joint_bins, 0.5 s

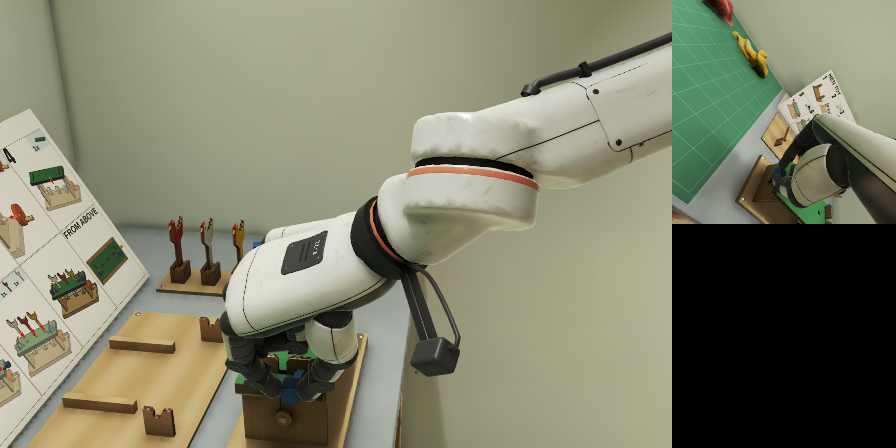R joints -30 -18 125 -58 55 23, 504 115 124, 10 -36 -93, 99 15 5, 0, tips 21 55 175, 22 89 178, 9 64 89, -15 61 79, -31 59 72. Torso joints 316. Base. Camera 301 630 534, 27 -87 -41, -96 -29 -1

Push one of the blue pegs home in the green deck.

129 127 129 129 127 127 0 128 128 128 128 128 128 128 128 128 128 128 128 128 128 128 128 128 128 128
